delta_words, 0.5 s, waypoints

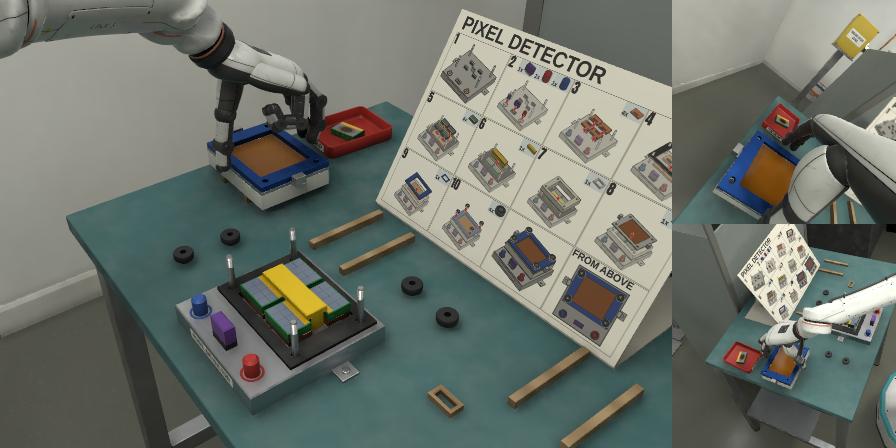R -116 548 961, 1 100 0, 81 0 59, 130, tips 22 -9 177, 34 143 178, 9 142 178, -14 57 94, -30 55 85. Base. Camera 611, -1 59 81, 100 2 0

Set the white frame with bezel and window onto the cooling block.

R right 1 down 20 open 1t500501500i500500500m500500500r500500500l501500500 B500500500
